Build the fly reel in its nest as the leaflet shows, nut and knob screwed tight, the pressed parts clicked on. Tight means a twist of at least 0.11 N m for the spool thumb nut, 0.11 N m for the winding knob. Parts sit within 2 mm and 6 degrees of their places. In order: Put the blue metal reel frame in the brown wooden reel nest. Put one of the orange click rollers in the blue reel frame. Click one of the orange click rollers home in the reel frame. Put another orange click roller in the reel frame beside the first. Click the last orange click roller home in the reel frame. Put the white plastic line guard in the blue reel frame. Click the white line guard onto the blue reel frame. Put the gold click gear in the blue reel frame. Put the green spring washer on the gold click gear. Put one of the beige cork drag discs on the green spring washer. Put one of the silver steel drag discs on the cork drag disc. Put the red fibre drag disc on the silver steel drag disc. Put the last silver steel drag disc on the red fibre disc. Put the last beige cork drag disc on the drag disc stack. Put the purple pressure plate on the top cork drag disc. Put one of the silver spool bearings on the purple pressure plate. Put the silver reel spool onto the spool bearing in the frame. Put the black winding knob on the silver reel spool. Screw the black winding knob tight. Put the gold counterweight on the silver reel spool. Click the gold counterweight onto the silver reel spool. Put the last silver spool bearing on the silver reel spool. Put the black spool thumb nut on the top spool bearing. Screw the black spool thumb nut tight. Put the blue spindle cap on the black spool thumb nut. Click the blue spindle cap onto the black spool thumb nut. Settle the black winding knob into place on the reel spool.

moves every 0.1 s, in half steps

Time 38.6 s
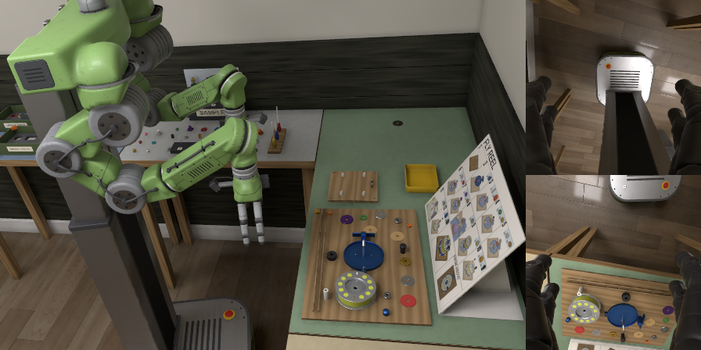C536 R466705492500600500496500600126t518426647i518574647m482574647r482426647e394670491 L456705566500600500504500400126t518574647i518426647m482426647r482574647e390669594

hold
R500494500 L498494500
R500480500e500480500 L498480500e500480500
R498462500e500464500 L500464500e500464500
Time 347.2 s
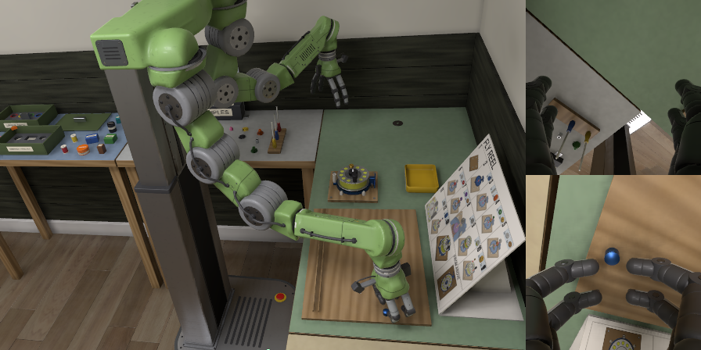C536 R548753453514599504474500596025t518479631i518520631m482520631r482480631e474692491 L532713668500600500554500416126t518574647i518426647m482426647r482574647e474675624

R496524499
R498516501
R498506501
hold
Rt500503500i500497500m500497500r500503500
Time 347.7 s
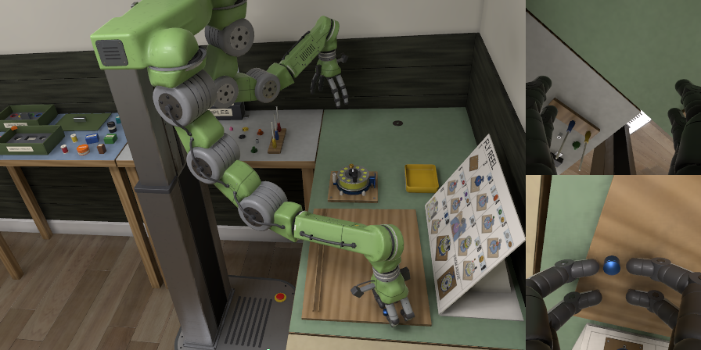C536 R548756453514599504474500596025t518479631i518520631m482520631r482480631e473693491 L532713668500600500554500416126t518574647i518426647m482426647r482574647e474675624

Rt500505500i500495500m500495500r500505500
Rt500505500r500505500
Ri500495500m500495500r500505500
Rt500503500i500495500m500495500r500505500
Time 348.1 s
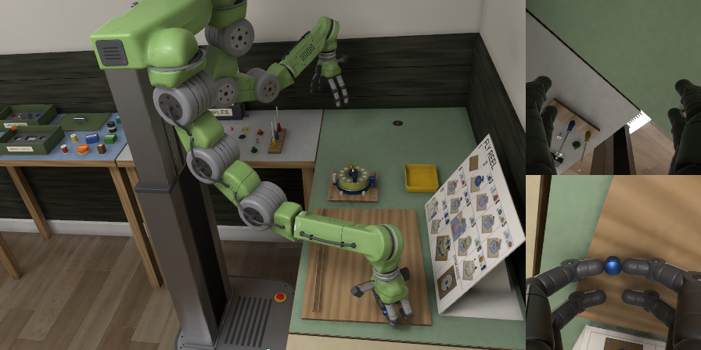C536 R548756453514599504474500596015t518485631i518515630m482516631r482485631e473693491 L532713668500600500554500416126t518574647i518426647m482426647r482574647e474675624

Ri500495500m500495500r500505500
Rt500498500i500501500m500495500r500505500
Rm500495500r500505500
Rm500495500r500505500
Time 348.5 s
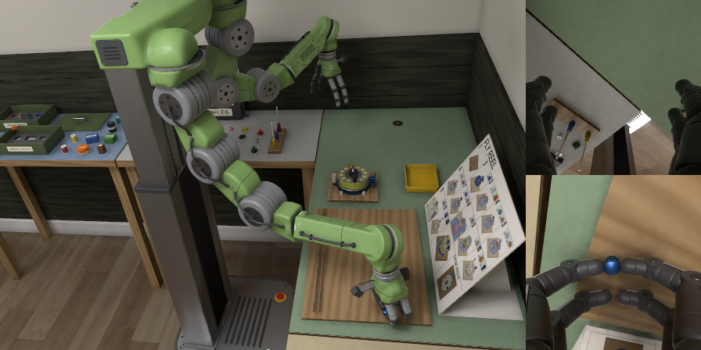C536 R548756453514599504474500596015t518484631i518515631m482510631r482491631e473693491 L532713668500600500554500416126t518574647i518426647m482426647r482574647e474675624

Rm500495500r500505500
Rt500503500i500497499m500498499r500502499
Rt500506498i500492497m500495496r500506496
Rm500495496
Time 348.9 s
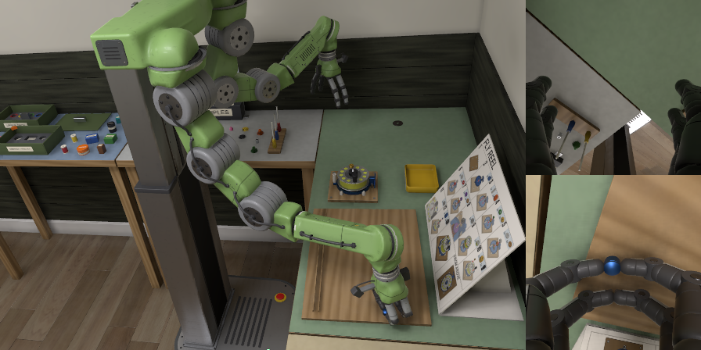C536 R548756453514599504474500596012t518485630i518514630m482507630r482494631e473693491 L532713668500600500554500416126t518574647i518426647m482426647r482574647e474675624

Rt500505498m500495497
hold
hold
R499490503i500493497m500494497r500506497
R499482509t500505498
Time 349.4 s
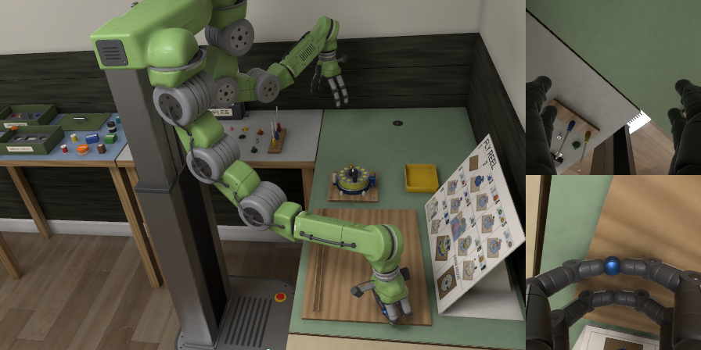C536 R548755453514599504474500597011t518486630i518513630m482506630r482494630e473693491 L532713668500600500554500416126t518574647i518426647m482426647r482574647e474675624

R497480530500498500500
R497486554500494500500i500492497
R496486571500492500500i500492496r500506496
R497482581500492500500t500506497i500491496m500493496r500507496
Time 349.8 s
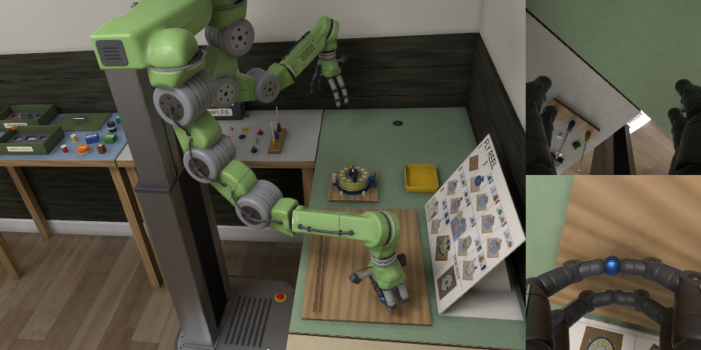C536 R548752463514599504471500596011t518486631i518513631m482506630r482494630e470695496 L532713668500600500554500416126t518574647i518426647m482426647r482574647e474675624

R497480594500490500500i500490495m500492496r500508495
R497480604502488499500t500507496i500489494m500491495r500509494
R497480611503488501500
R497478611503488501500
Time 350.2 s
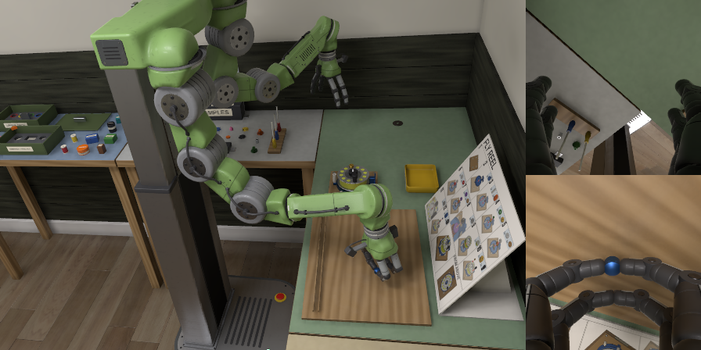C536 R548748484514599505463500593010t518487630i518513630m482506630r482494630e466697504 L532713668500600500554500416126t518574647i518426647m482426647r482574647e474675624

R497478611502488499500
R497478611502488499500
R496478609501488502500
R497478611503488501500
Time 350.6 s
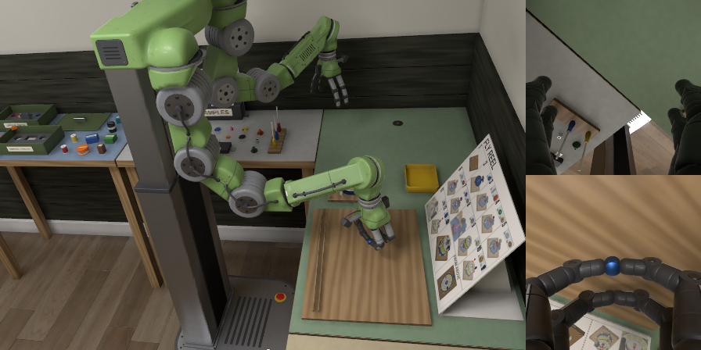C536 R547743508513599506456501590010t518487630i518513630m482506630r482494630e464698511 L532713668500600500554500416126t518574647i518426647m482426647r482574647e474675624

R497478611502488499500
R496478609502488499500
R496478609502488499500
R496478609503488501500
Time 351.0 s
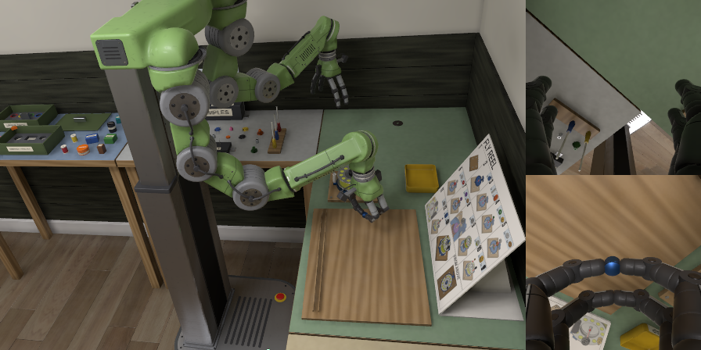C536 R547739531513599507448501586010t518487630i518513630m482506630r482494630e464697517 L532713668500600500554500416126t518574647i518426647m482426647r482574647e474675624

R497478611503488501500
R497476611502488499500
R496478609502488499500
R496476609502488499500
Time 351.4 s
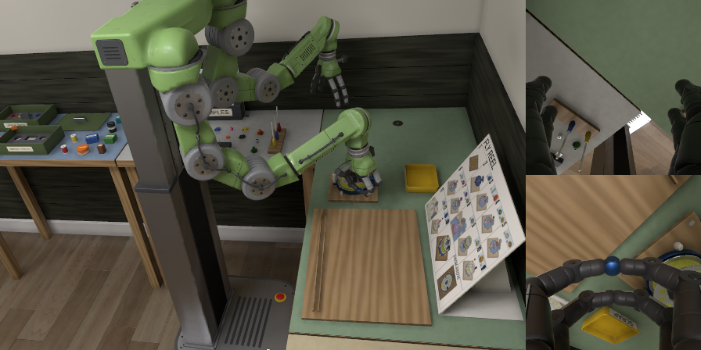C536 R546735555512599508441500581010t518487630i518513630m482506630r482494630e468694525 L533713668500600500554500416126t518574647i518426647m482426647r482574647e474675624

R494476609502488499500
R496478609502488499500
R497488606502488499500
R497500598502490499500
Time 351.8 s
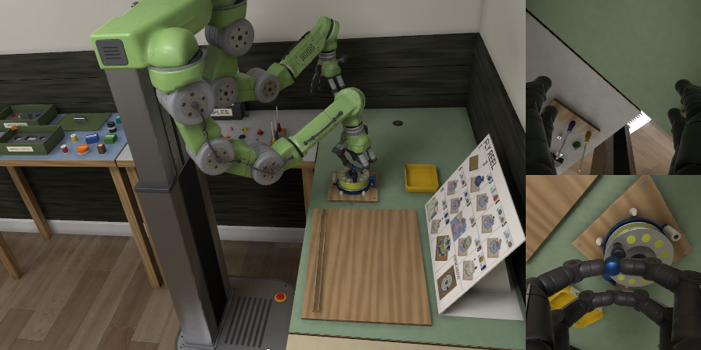C536 R546731575511599509435500576010t518487630i518513630m482506630r482494630e474690536 L532713668500600500554500416126t518574647i518426647m482426647r482574647e474675624

R495518567502492499500
R497528535
R497524511
hold
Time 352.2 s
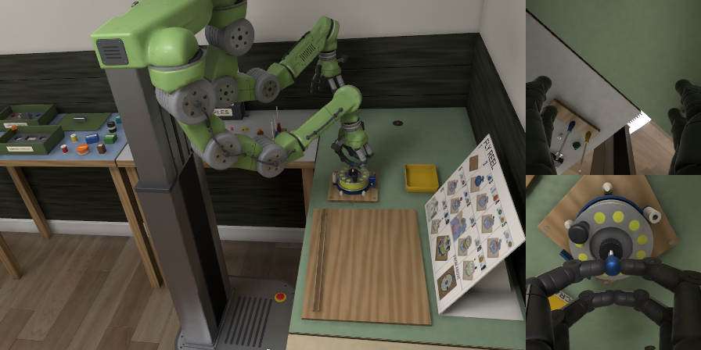C536 R545735588510599510432500573010t518487630i518513630m482506630r482494630e475689540 L533713668500600500554500416126t518574647i518426647m482426647r482574647e474675624

hold
hold
hold
hold
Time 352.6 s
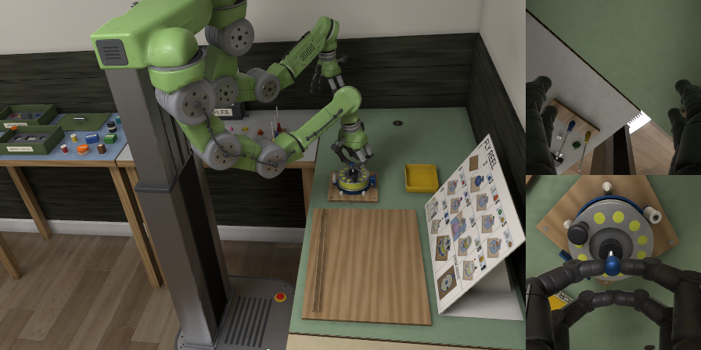C536 R545736588511599510432500573010t518487630i518513630m482506630r482494630e475689540 L532713668500600500554500416126t518574647i518426647m482426647r482574647e474675624

hold
R499498496
hold
R497498497
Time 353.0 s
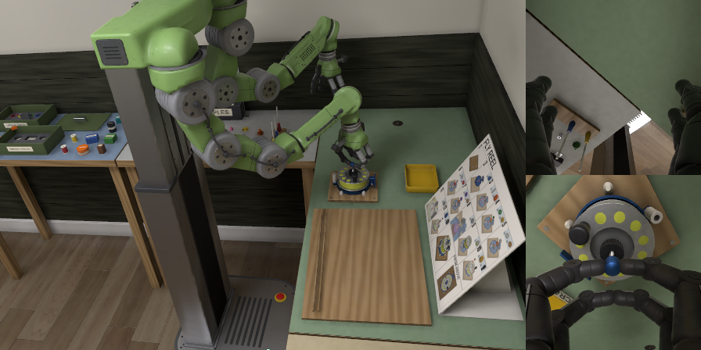C536 R545736588511599510432500573010t518487630i518513630m482506630r482494630e475689540 L532713668500600500554500416126t518574647i518426647m482426647r482574647e474675624

hold
hold
R500506500
R503512501
R502514499
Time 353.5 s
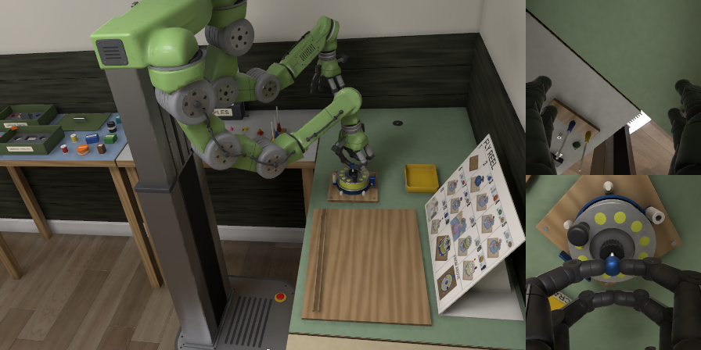C536 R546737588511599510432500573010t518487630i518513630m482506630r482494630e475690540 L532713668500600500554500416126t518574647i518426647m482426647r482574647e474675624

R499512498
R497512499
R496512499
hold
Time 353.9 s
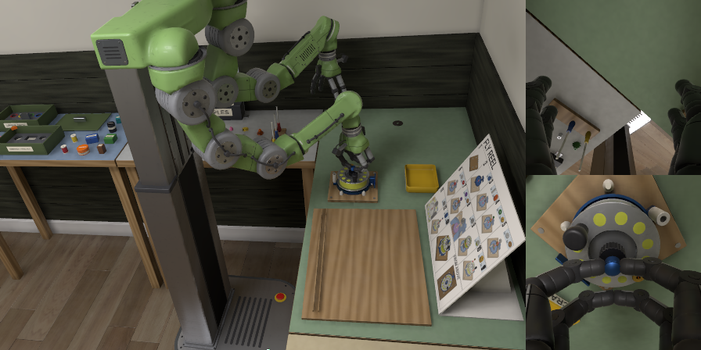C536 R546740588511599510432500573010t518487630i518513630m482506630r482494630e475690540 L532713668500600500554500416126t518574647i518426647m482426647r482574647e474675624

hold
hold
Rt500503498i500494497m500495497r500505497
Rt500501500i500499500m500499500r500501500
Rt500499500i500501500m500501500r500499500
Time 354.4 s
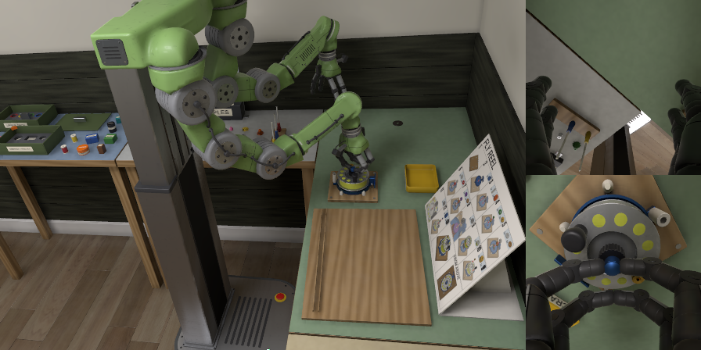C536 R546740588511599510432500573011t518486630i518513630m482506630r482494630e475690540 L532713668500600500554500416126t518574647i518426647m482426647r482574647e474675624

Rt500498500i500501500m500502500r500498500
Rt500498499i500502499m500502499r500498499
Rt500497500i500503500m500503500r500497500
Rt500496500i500505500m500508500r500492500
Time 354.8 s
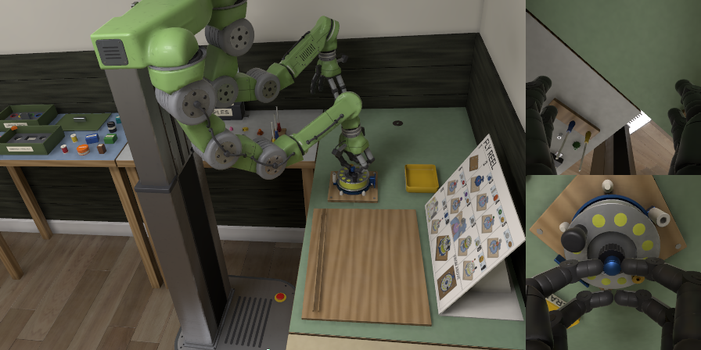C536 R546740588511599510432500573017t518483630i518516630m482509630r482491630e475690540 L532713668500600500554500416126t518574647i518426647m482426647r482574647e474675624

Rt500498500i500503500r500492500
Rt500501500i500499500r500494500
Ri500498500m500503501
R499490498
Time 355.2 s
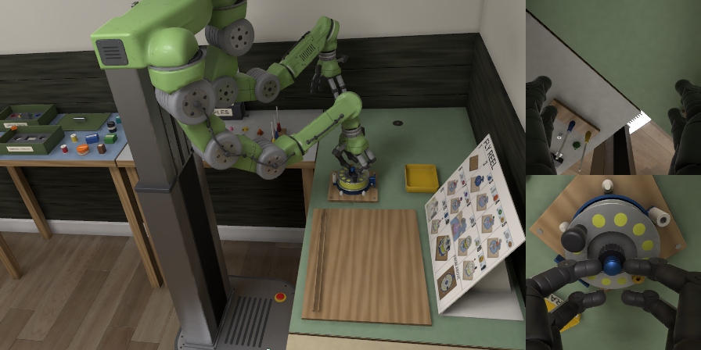C536 R546740588511599510432500573019t518482630i518517630m482516630r482484630e475690540 L532713668500600500554500416126t518574647i518426647m482426647r482574647e474675624

R497474499t500501500
R497472499t500506500i500495500m500495500r500504500
R497484499
Ri500495500m500495500r500504500
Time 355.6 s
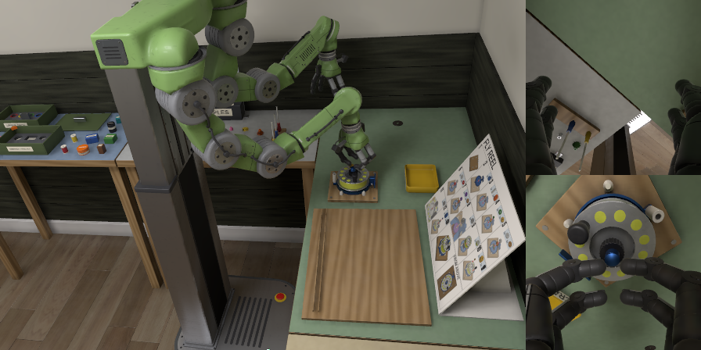C536 R546736588511599510432500573010t518487630i518513631m482513631r482486630e475689540 L532713668500600500554500416126t518574647i518426647m482426647r482574647e474675624

Rt500503500i500495500m500495500r500505500
Rt500503500i500495500m500495500
Rt500503500i500495500m500495500r500505500
Rt500504500i500495500m500495500r500505500
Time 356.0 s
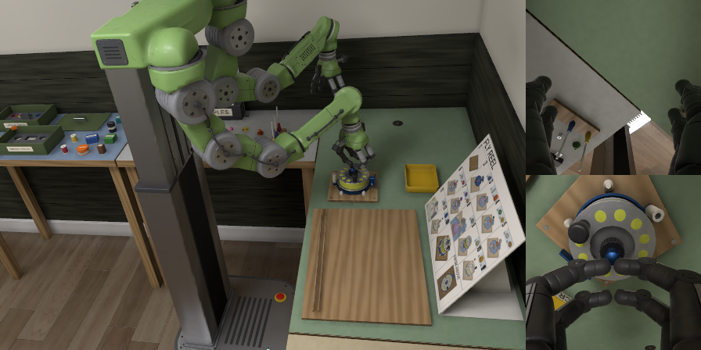C536 R546736588511599510432500573001t518491631i518508631m482508631r482491630e476689540 L533713668500600500554500416126t518574647i518426647m482426647r482574647e474675624

Rt500504500r500505500
R497504499t500504500
R497514497t500502498i500496497m500495497r500504497
R497522497i500495497r500504497
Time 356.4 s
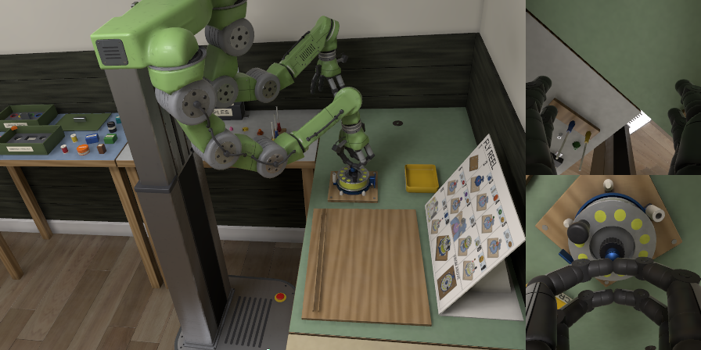C536 R546737588511599510432500573000t518494630i518506631m482506632r482494631e475689540 L532713668500600500554500416126t518574647i518426647m482426647r482574647e474675624

R494530496t500506496i500488493m500487492r500511493
R494532496t500511493i500481488m500481486r500518487
Rt500514493i500479487m500478483r500522484
Rt500513494
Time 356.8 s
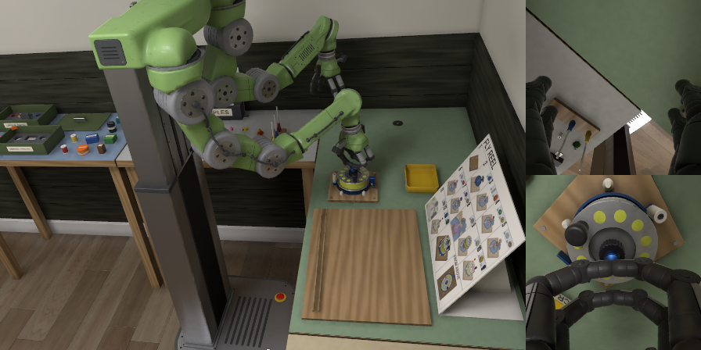C536 R546738588511599510432500573000t518494627i518505627m482504630r482494630e476689540 L532713668500600500554500416126t518574647i518426647m482426647r482574647e474675624

Rm500479484r500521485
hold
R494522496t500511496i500482491m500481487r500518488
R494514496t500509497i500484493m500484489r500516490
R494504496t500508498i500486494m500485490r500514491
R497496497i500487495m500486491r500513492
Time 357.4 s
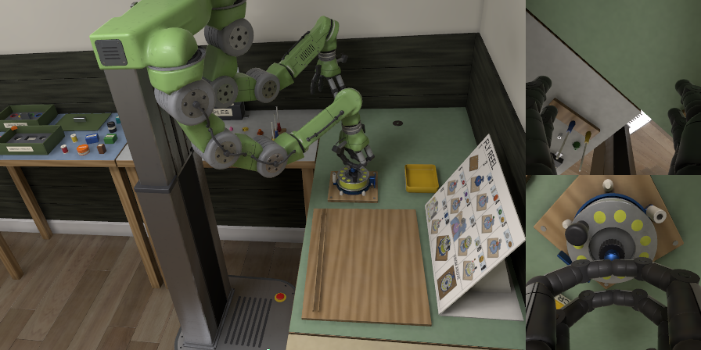C536 R546738588510599510432500573000t518494628i518504628m482504630r482494630e476689540 L532713668500600500554500416126t518574647i518426647m482426647r482574647e474675624

R497494497t500506497i500489495m500488492r500511493
Rt500499499i500498498m500498496r500503497
Rt500492501i500508501m500508500r500493500
R497496499t500490501i500512501m500512500r500489501
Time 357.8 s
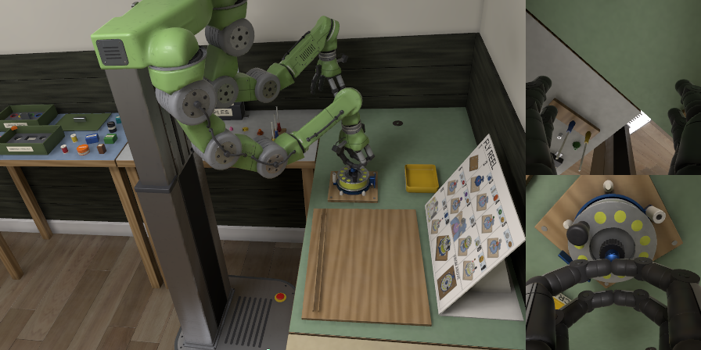C536 R546737588511599510432500573000t518491629i518506629m482507630r482493629e475690540 L532713668500600500554500416126t518574647i518426647m482426647r482574647e474675624

Rm500510501
hold
hold
hold
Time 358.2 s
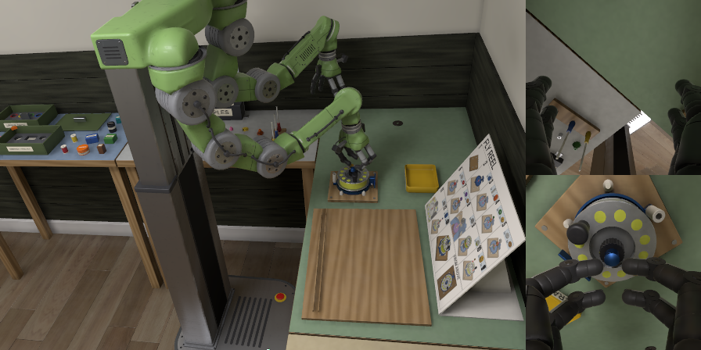C536 R546737588511599510432500573017t518483631i518516631m482516631r482483631e475689540 L533713668500600500554500416126t518574647i518426647m482426647r482574647e474675624

R497506499
R497520499
R497522499t500506500i500495500m500495500r500505500
R497512499
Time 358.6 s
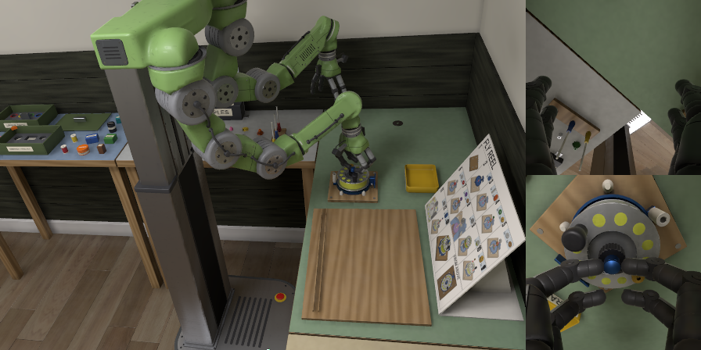C536 R546740588511599510432500573013t518485631i518514631m482514631r482485631e475690540 L532713668500600500554500416126t518574647i518426647m482426647r482574647e474675624

R497502499t500501500i500495500m500495500r500505500
Ri500500499m500495500r500506500
Rt500499499i500500499m500495500
Rm500495500r500506500
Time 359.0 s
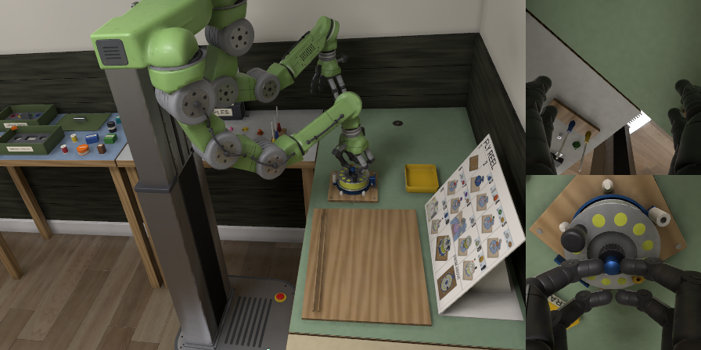C536 R546740588511599510432500573014t518484631i518514631m482509631r482491631e475690540 L532713668500600500554500416126t518574647i518426647m482426647r482574647e474675624

Rm500495500r500505500
Rt500503499i500496499m500498498r500503498
Rt500506498i500492497m500494496r500506495
Rt500508496i500489494m500491493r500509492
R497494499r500508494
R497488499t500508497i500489495m500491495r500509495
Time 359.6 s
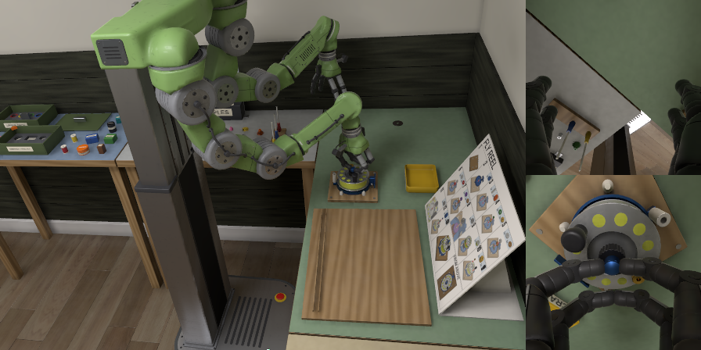C536 R546740588511599510432500573011t518486630i518513630m482506629r482494629e475690540 L533713668500600500554500416126t518574647i518426647m482426647r482574647e474675624

R497486499
Rt500508496i500489494
R497492499
hold
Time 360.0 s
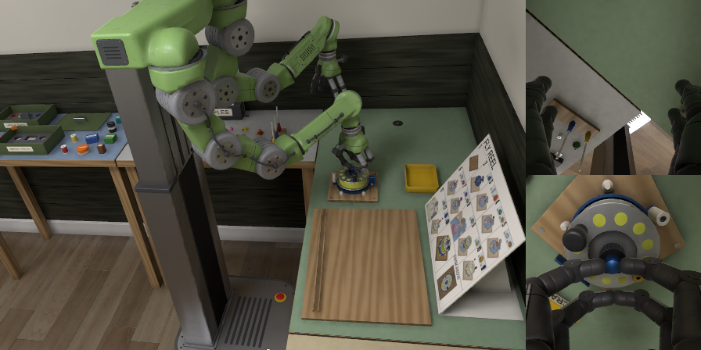C536 R546739588511599510432500573011t518486631i518513631m482506630r482494630e475690540 L533713668500600500554500416126t518574647i518426647m482426647r482574647e474675624

hold
R497496499500498500500
hold
R497498497498498501500
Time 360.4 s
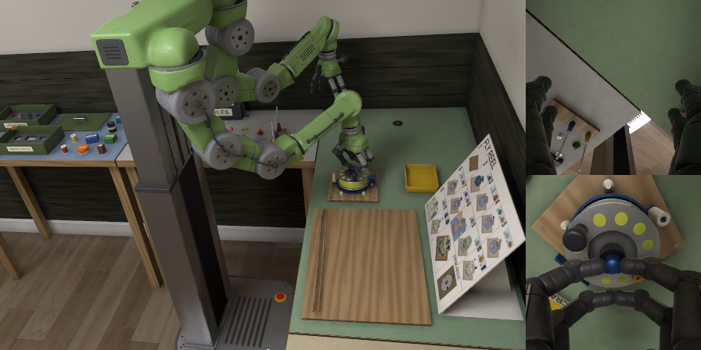C536 R546739588511599511431500572011t518486631i518513631m482506630r482494630e475690540 L533713668500600500554500416126t518574647i518426647m482426647r482574647e474675624

hold
R497502499500498500500
R497506499t500506496i500491495m500493496r500507496
Rt500502499i500497499m500497499r500503499
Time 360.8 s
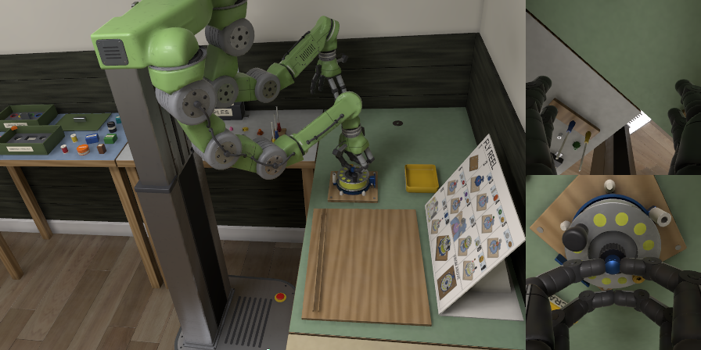C536 R546740588511599510430500572011t518486631i518513631m482506630r482494630e475690540 L532713668500600500554500416126t518574647i518426647m482426647r482574647e474675624

Rt500499500i500501500m500501500r500499500
R497500499t500498500i500501500
Rt500498500i500502500m500502500r500498500
Rt500498500i500502500m500502500r500498500
R497500497t500495500i500505500m500507500r500493500
Rm500508500r500492500
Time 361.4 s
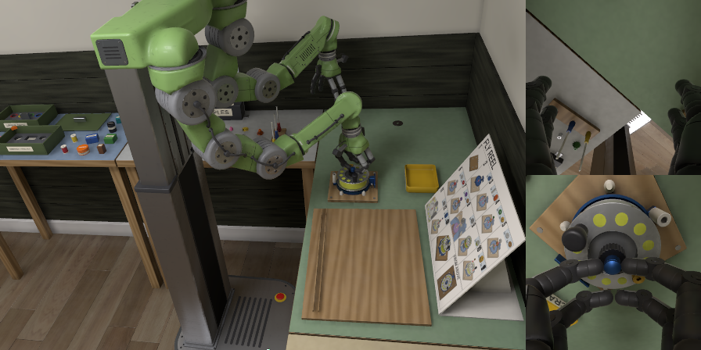C536 R546740588510599510430500572017t518483631i518516631m482510630r482491630e475690540 L532713668500600500554500416126t518574647i518426647m482426647r482574647e474675624

Ri500505499r500493500
Rt500502500
Ri500499500
Ri500497500
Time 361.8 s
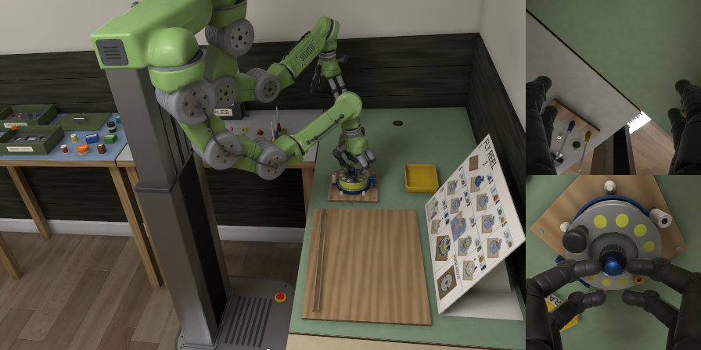C536 R546740588511599510430500572022t518482631i518520631m482516630r482484630e475690540 L532713668500600500554500416126t518574647i518426647m482426647r482574647e474675624

Rt500502499
Ri500498500
Rt500502499
R497496499
R497484499
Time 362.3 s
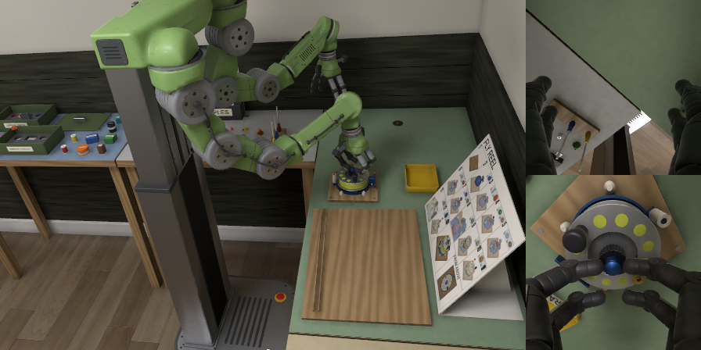C536 R546740588510599510430500572018t518484630i518517631m482516630r482484630e475690540 L532713668500600500554500416126t518574647i518426647m482426647r482574647e474675624

R496470493498500501500
R490464476495500504500
R481466456492500509500t500497500i500503500m500504500r500496500
R476486441489500512500t500495500i500504500m500505500r500495500
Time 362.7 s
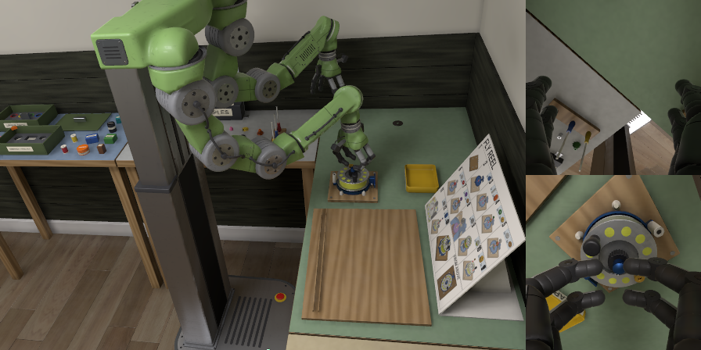C536 R543733582507600507430500572020t518482630i518518631m482518630r482482630e475689538 L532713668500600500554500416126t518574647i518426647m482426647r482574647e474675624

R474506435487500513500
R478516446489500510500
R485514461492500509500
R491508480
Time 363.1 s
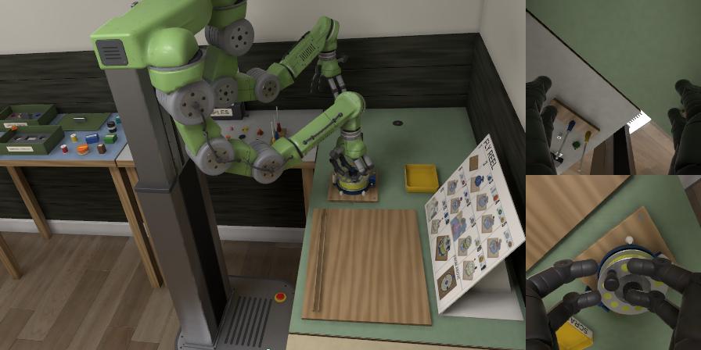C536 R539736572500600500430500572026t518479630i518521631m482521630r482479630e473690535 L532713668500600500554500416126t518574647i518426647m482426647r482574647e474675624

hold
R497500499
hold
R497500499
R497508499
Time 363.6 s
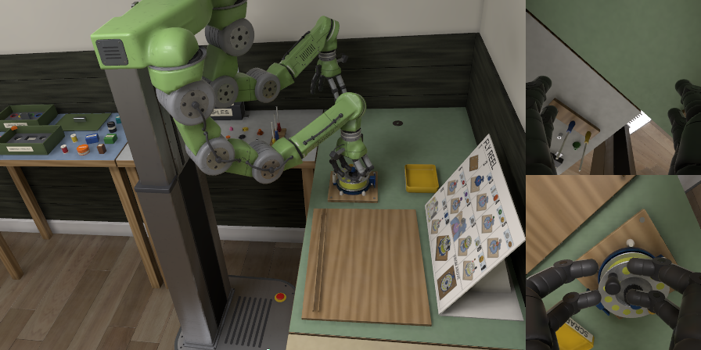C536 R539737572500600500430500572026t518479630i518521631m482521630r482479630e473690535 L532713668500600500554500416126t518574647i518426647m482426647r482574647e474675624

R497518499t500504500i500497500m500498500r500502500
R497514499t500506500i500495500m500496500r500505500
Ri500495500m500496500
Rt500503500i500495500m500496500r500505500
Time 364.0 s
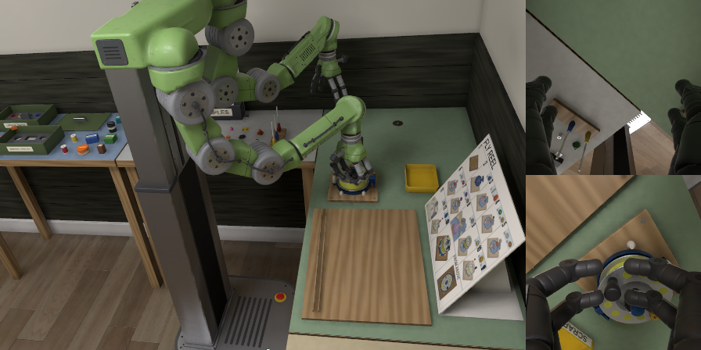C536 R539739572500600500430500572017t518484630i518517631m482518630r482482630e473691535 L533713668500600500554500416126t518574647i518426647m482426647r482574647e474675624

Rt500502500i500495500m500496500r500505500
Rt500502500i500495500m500496500r500505500
Rt500503500i500495500m500496500r500499500
Rt500503500i500495500m500501500
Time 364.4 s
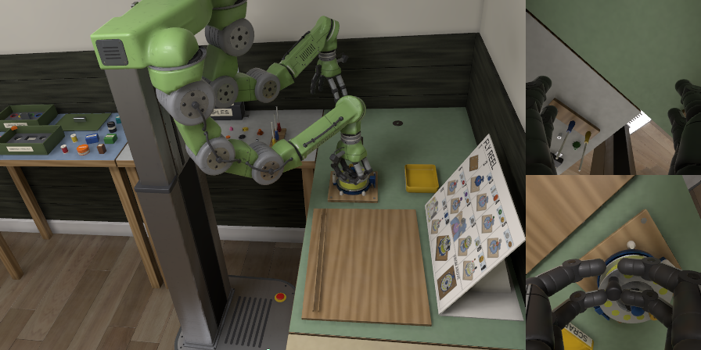C536 R539739572500600500430500572009t518486630i518511631m482515631r482485631e473691535 L532713668500600500554500416126t518574647i518426647m482426647r482574647e474675624

R497500499t500503500i500495500m500501500
Rt500504500i500495500
Rt500504500i500496500
Rt500504500i500497500
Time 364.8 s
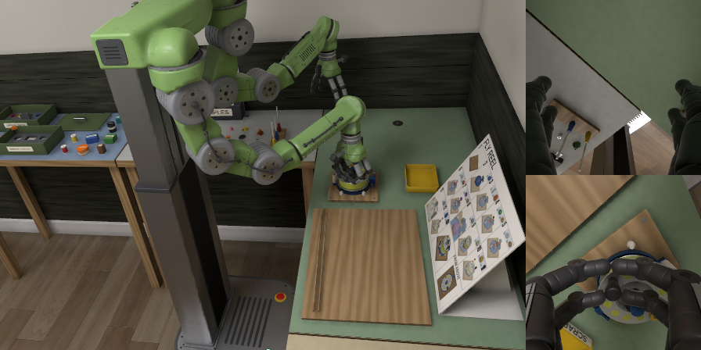C536 R539739572500600500430500572000t518491630i518506631m482515631r482484631e473691535 L532713668500600500554500416126t518574647i518426647m482426647r482574647e474675624

Rt500503500
Rt500504500
Rt500500499i500497498m500498499r500502499
Rt500501498i500495497m500496498r500504498
Rt500503499i500498499m500495500r500505500
R497498499500504500500t500500499i500498499m500499500r500501500
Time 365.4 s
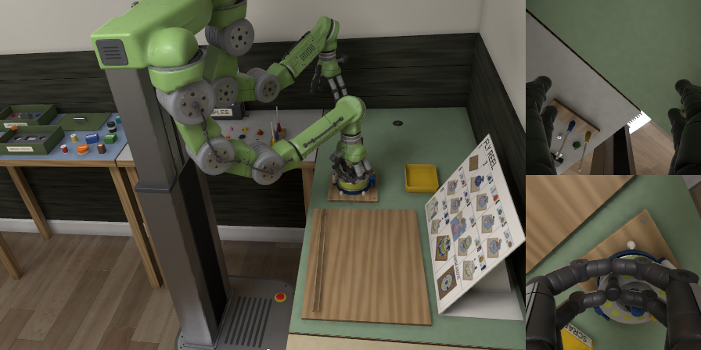C536 R539739572500600500430500572000t518493631i518505631m482514631r482485631e473691535 L532713668500600500554500416126t518574647i518426647m482426647r482574647e474675624

R496498499500508500500t500501499i500496498m500498499r500502499
R494500500500508500500
R494500500500508500500
R494498500500508500500
